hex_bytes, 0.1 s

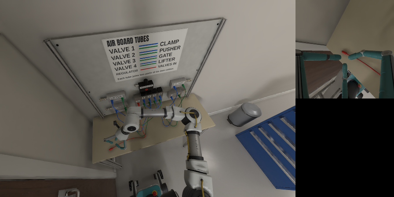R -243 796 192, -53 83 -17, 79 56 26, 24, tips 0 -18 168, 16 9 167, -15 9 168. Base. Head -16 53. Camera 863, 0 80 59, 100 0 0

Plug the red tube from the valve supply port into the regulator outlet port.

7FE8018097FE7F77EEDD8800800800800800800800800800800800800800800
